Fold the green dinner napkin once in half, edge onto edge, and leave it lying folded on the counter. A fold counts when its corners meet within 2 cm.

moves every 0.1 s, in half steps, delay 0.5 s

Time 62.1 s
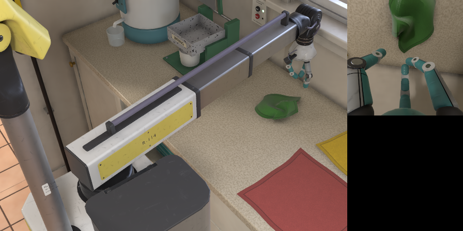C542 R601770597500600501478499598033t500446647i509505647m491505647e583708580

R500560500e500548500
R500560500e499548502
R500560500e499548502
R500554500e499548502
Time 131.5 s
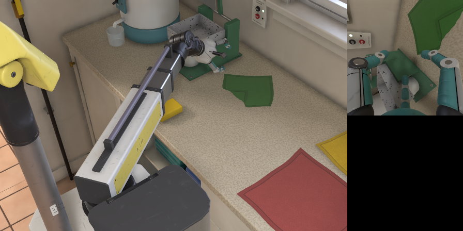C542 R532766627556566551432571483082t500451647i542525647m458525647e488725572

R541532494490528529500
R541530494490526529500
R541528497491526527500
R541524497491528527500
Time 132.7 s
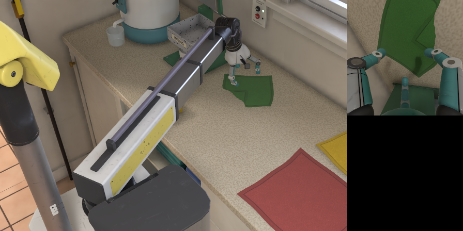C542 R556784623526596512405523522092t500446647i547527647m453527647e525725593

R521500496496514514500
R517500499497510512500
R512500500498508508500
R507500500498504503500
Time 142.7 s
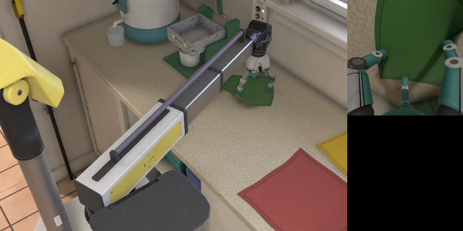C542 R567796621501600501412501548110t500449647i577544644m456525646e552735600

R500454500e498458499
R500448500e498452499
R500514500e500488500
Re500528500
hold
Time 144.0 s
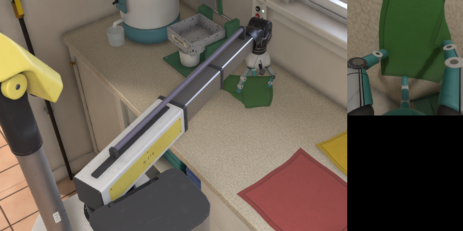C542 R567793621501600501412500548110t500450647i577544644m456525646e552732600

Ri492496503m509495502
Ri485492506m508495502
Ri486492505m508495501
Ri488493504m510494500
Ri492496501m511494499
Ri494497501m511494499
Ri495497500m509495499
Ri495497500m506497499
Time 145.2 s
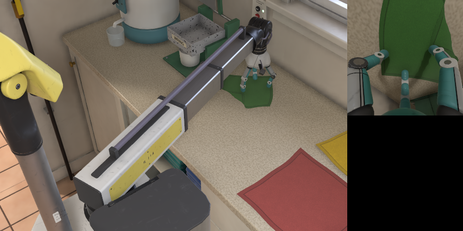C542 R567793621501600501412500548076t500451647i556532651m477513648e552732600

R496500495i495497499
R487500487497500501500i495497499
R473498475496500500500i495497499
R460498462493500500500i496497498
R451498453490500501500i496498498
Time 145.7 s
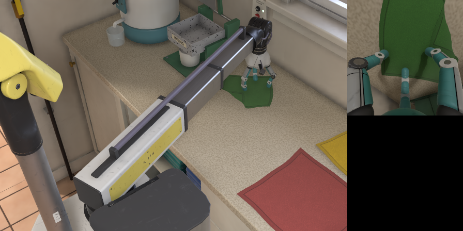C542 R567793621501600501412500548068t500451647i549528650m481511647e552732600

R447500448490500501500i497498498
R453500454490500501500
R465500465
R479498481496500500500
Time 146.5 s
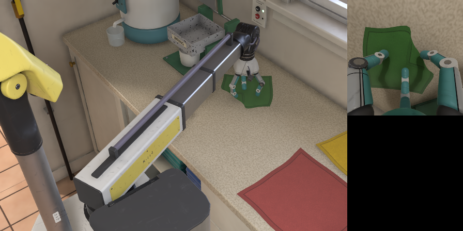C542 R554793607500600492412504547060t500451647i539522646m481511647e540732592

hold
R500502500
R500504500
R500506500
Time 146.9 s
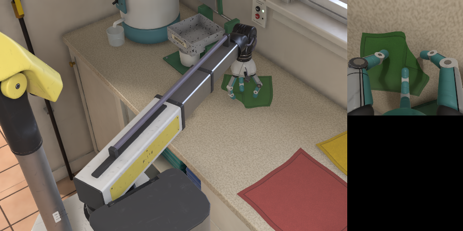C542 R552793606501600491412505547060t500451647i539522646m481511647e537731591

R500506500
R500508500
R500508500
R500510500
R500508500
R500508500
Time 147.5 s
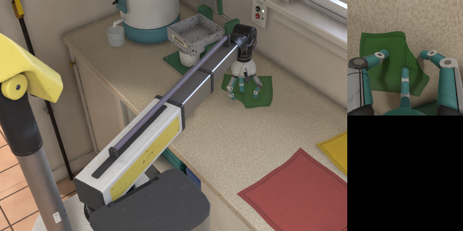C542 R552794606501600491412505547060t500451647i539522646m481511647e538732591

R500498500e500498500
hold
hold
hold
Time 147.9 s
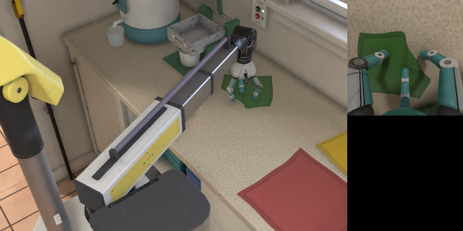C542 R552795606501600491412505547060t500451647i539522646m481511647e538734591

hold
R500500500
hold
hold
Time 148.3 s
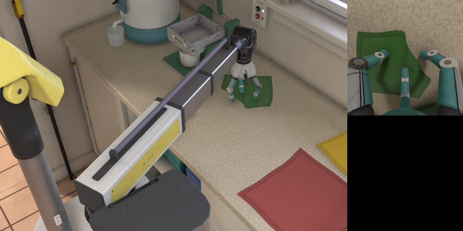C542 R552796606501600492412504547060t500451647i539522646m482510646e537734591

hold
hold
hold
R500502500
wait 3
R500500493
R501500487
R501500482
R501500482
R500500484
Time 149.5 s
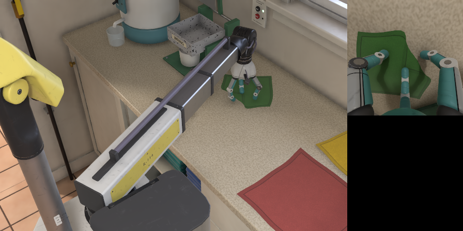C542 R552796606501600492412505547059t500451647i539522646m483510646e538734591

R500500484
R501500482
R501500482
hold
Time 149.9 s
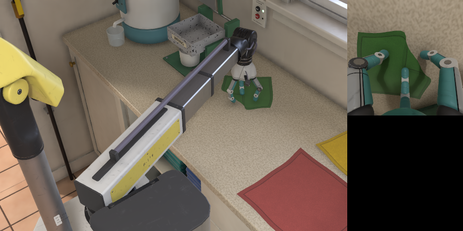C542 R552796603501600492412504547060t500451647i539522646m482510646e537734588

hold
hold
hold
R501494498e500494500
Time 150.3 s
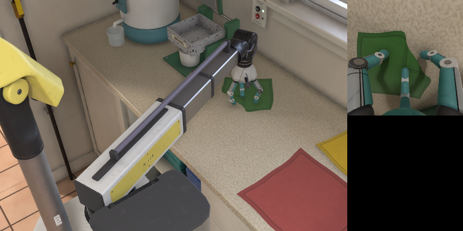C542 R552796600501600492412504547060t500451647i539522646m482510646e537734585

R501486498e500486500
R501484498e500484500
hold
hold
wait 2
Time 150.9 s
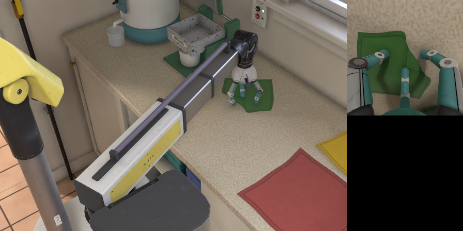C542 R552796600501600492412504547060t500451647i539522646m482510646e537734585

Rt500504500i490495501m492504500
Ri494497503
Ri494497503m492505500
Rt500501500i494496502m491506500
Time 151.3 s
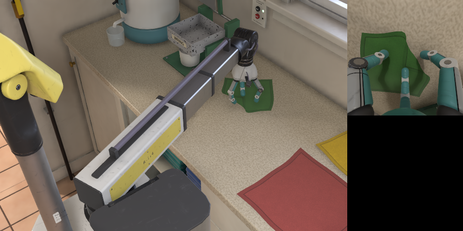C542 R552794600501600491412505547060t500451647i539522646m482511647e537732585

Ri492495501m490506500
Ri491495500m490506500
Ri490494499m492504500
Ri490494499
Ri490494498
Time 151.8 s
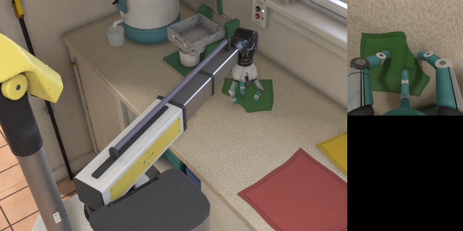C542 R552794600501600491412505547059t500455647i533519649m474515647e537732585

Ri490494498
Ri493496498
hold
hold
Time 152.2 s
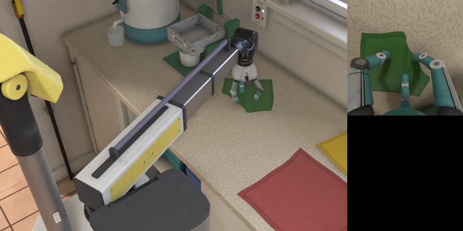C542 R552794600501600491412505547060t500455647i523514650m464521647e537732585

R501500503502500501500
R504500509503500499500
R507500516504500500500
R508500521507500500500
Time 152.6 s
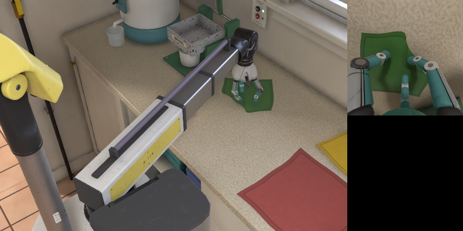C542 R552794600501600491412505547052t500455647i511507647m462522647e537732585

R507500523509500501500
R507500523509500501500
R506500517509500501500
R506500510
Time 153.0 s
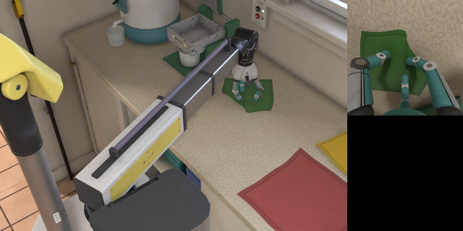C542 R553794601501600492412504547051t500455647i511506647m461522647e538732585

hold
hold
hold
hold
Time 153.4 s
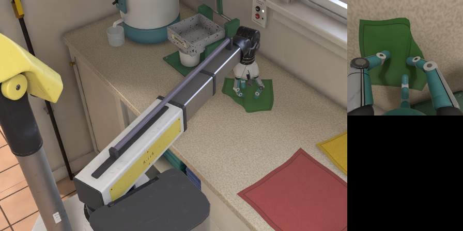C542 R555794606500600499412501548051t500455647i511506647m461522647e540732587

hold
R500502500
R500506500
R500508500
R500508500
R500508500
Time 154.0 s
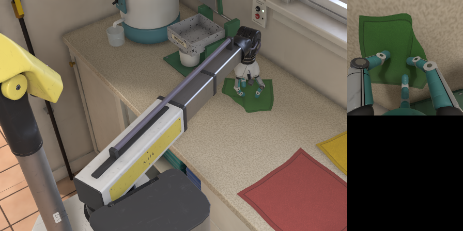C542 R555794607500600500412500548051t500455647i511506647m461522647e540732587

R500508500
R500508500
hold
R502500501
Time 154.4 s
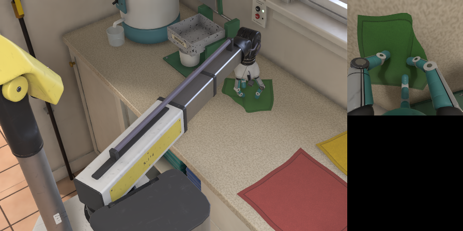C542 R555795607500600500412500548051t500455647i511506647m461522647e540733587

hold
hold
Rm500501500
hold
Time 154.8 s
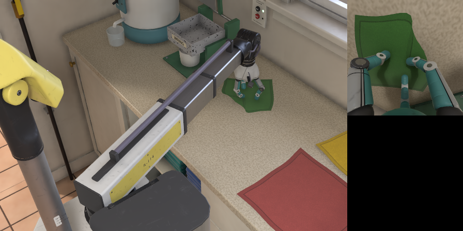C542 R555796606500600500412500548051t500455647i510505646m460521646e540735587

hold
hold
hold
hold
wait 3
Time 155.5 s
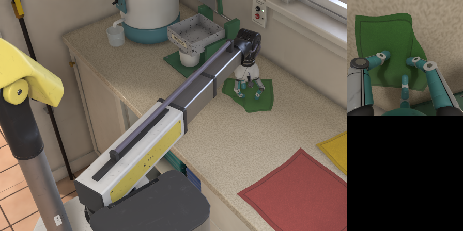C542 R555796606500600500412500548051t500455647i510506646m461522646e540734586

hold
R500502500
hold
hold
R501502503
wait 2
Ri506503501
R502502501i506504500
Ri506504500
Ri507504500
Ri508505501
Ri509505501
Ri510506502
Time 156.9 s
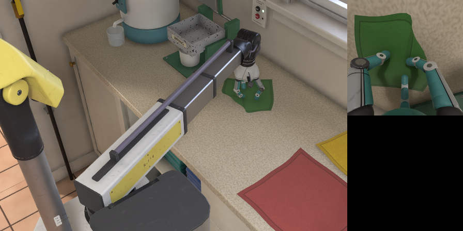C542 R555796606500600500412500548051t500455647i510506646m460522646e540735586

Ri511506502
Ri511506502
Ri511506502
Ri512506502
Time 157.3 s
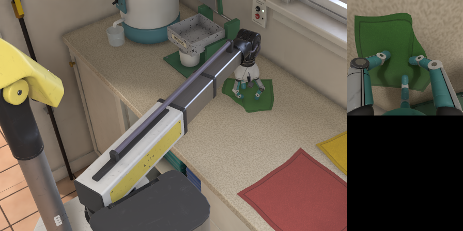C542 R555796606500600500412500548056t500455647i517510645m461522646e540735586

Ri512507502
Ri512507502
Ri512507501
hold
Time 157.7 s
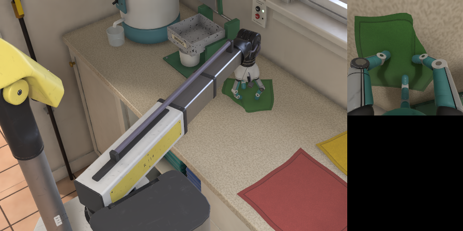C542 R555796607500600500412500548061t500455647i523513645m461522646e540735586

hold
Ri514508502
Ri514508501
Ri514508501
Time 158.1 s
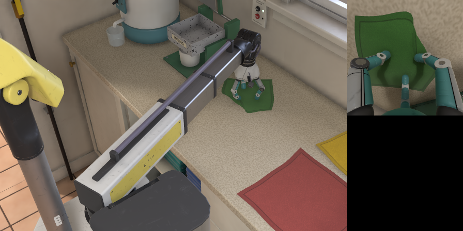C542 R555796607500600500412500548065t500455647i528516645m462523646e540735586

Ri514508501
Ri513507501
hold
hold
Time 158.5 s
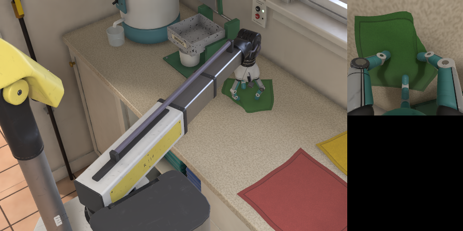C542 R555796607500600500412500548069t500455647i533519645m462523646e540735586

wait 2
Ri513507500
Ri511506501
hold
Ri507504501
hold
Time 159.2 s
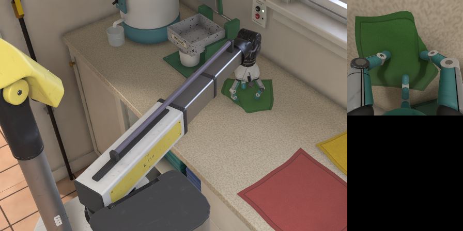C542 R555796607500600500412500548072t500456647i538522645m462523646e540735587

hold
Ri507504501
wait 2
R497502498500500500500
R493502496497500501500
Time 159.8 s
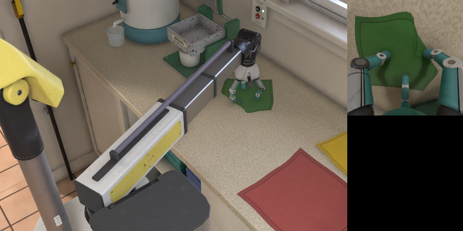C542 R555796607500600500412500548078t500456647i545526646m462523646e540735586

R487502490495500504500
R484502484494500506500i508504501
R478500475493500508500i508504500
R472500469491500511500i506503500
R467500466490500513500i505503500
R464500462490500513500i505503500
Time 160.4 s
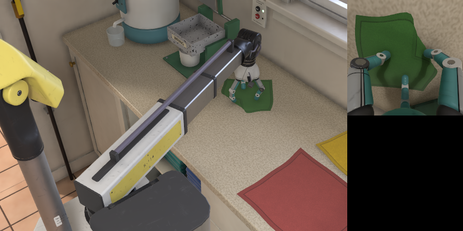C542 R554796606499600499412499548079t500455647i546527647m460522646e540735587

R460500458490500513500i504502501
R457498456491500511500i504502501
R458500457492500509500i504502500
R458500457t500499501i505503500
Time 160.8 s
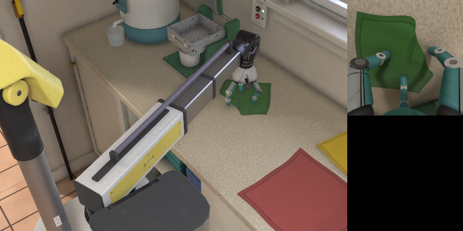C542 R550796601494600496412496548090t500455646i556532647m455521645e539735584

R458500457i505503499
R458500454t500499502i505503499
R458500454i505503499
R460500453493500508500t500499503i505503499
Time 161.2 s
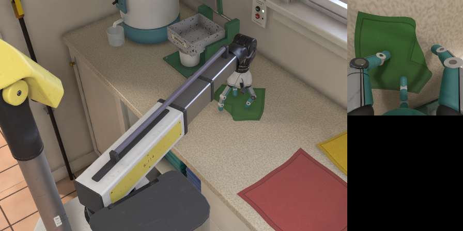C542 R543796594490599494412494548093t500455646i561535648m455521645e535735579

R461500456i504503499
R459500455t500498502i504502499
R501502503500500500500
R515502518t500497501
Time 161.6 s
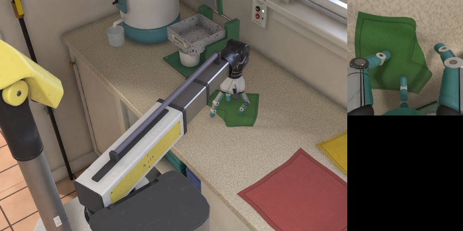C542 R535796585491599494412495548098t500456646i567539647m455521645e526735569

Rt500497500
Rt500496499
Rt500496498
Rt500497498
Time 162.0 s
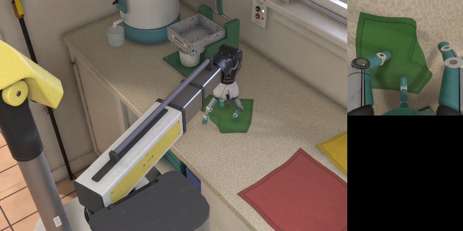C542 R530796580493600494412497547101t500457647i573542646m457522645e521735564

Rt500499499
Rt500501501
Rt500501502
R502494501
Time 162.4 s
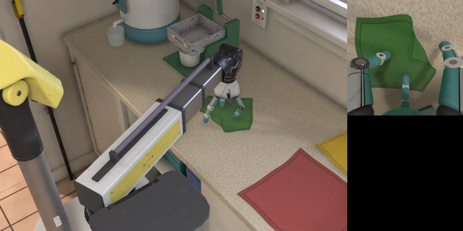C542 R532796582493600495412496547098t500455646i573542645m465523645e522735565

R500486500t500502502e502486504
R500482500e502482504
R500486500t500501500e501488503
Rt500499499
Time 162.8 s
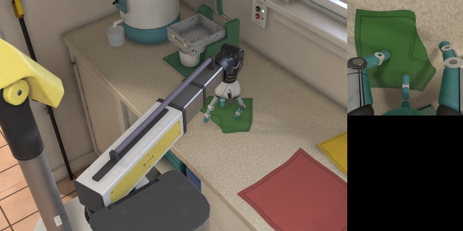C542 R532796582492599495412495547098t500455646i573542645m465523645e523735565

hold
hold
hold
R503500502i496498501
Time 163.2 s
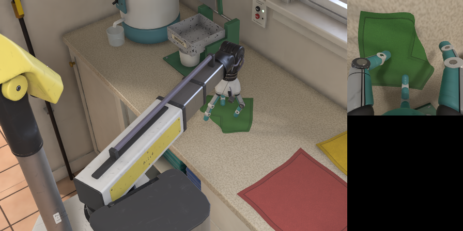C542 R532793582491599494412495547099t500456647i573542645m461523646e523732566

R508500507501500498500i493496501
R514500515502500497500i491495501
R522502522504500493500i491495500
R530502527506500494500i491495500
R532502528506500494500i491495500
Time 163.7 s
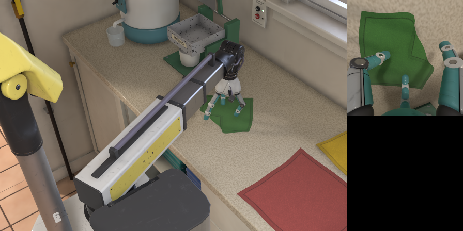C542 R533793582491599494412495547099t500455646i573542646m461523646e523732566

R532500528504502493500i491495500
R527500525504502493500i491495500
R520500517504500493500i490495500
R513500510i490494500
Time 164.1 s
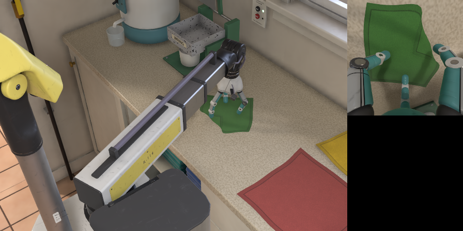C542 R537793586495600496412497547090t500455646i561535647m461523646e525732569

R506500506i490494500
Rt500503500i498499500m503498500
Rt500508499i494496499m510494498
Rt500499500i498499500m499500500
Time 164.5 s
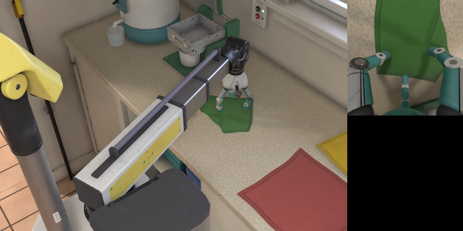C542 R542794591498600499412499548083t500455646i551529647m461523646e528732572

Ri497498500
hold
R500502500
R500506500
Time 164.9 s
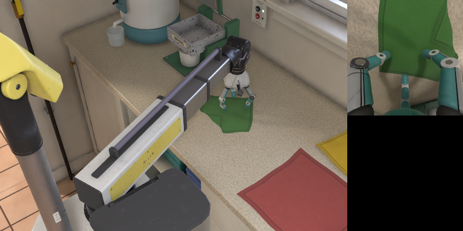C542 R544794592500600499412500547071t500458646i542524647m464521646e529732572

R500508500
R500508500
R500508500
R500508500
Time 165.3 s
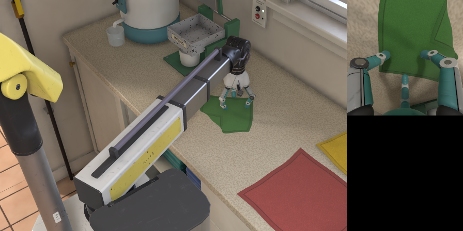C542 R543794592500600499412500547074t500455646i539523647m461522646e529732572

R500508500
R500506500
R500500500
hold
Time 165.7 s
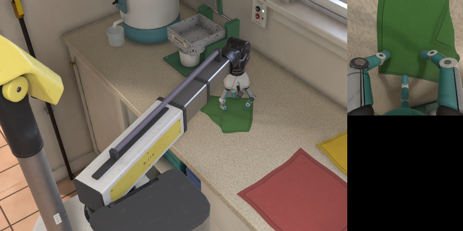C542 R543795592500600499412500547074t500455646i539522647m461522646e529733572

Rm501501501
hold
hold
hold
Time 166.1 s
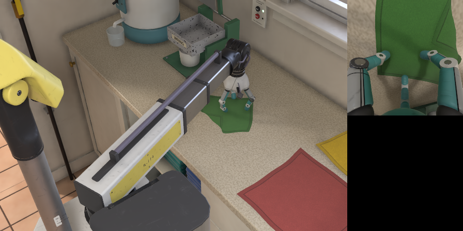C542 R543796592499600500412500547074t500455646i539522646m460522646e529735572

hold
hold
R500502500
Rm500501501
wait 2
R498500499
R498500496
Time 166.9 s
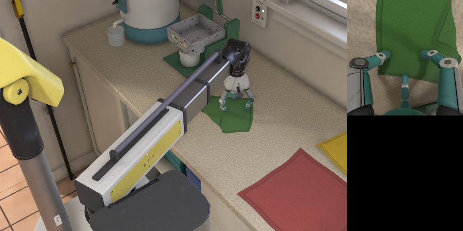C542 R543796592500600500412500547074t500455646i539522647m461522646e529734572

R495500492m501501501
R493502489i500501501
R491502488m503501501
R492500486i502501501
R492500486i505501501m506501501
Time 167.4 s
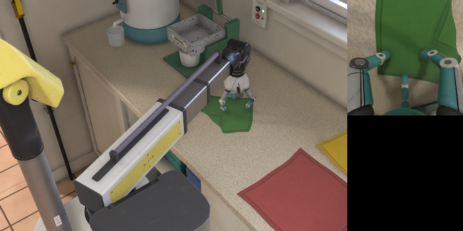C542 R543796592499600500412499547074t500455646i539522646m461522646e529735572

R492500486i506502501
R491502488i506502501m508501500
R491502488i506502501
R490502485i507501501m508500500
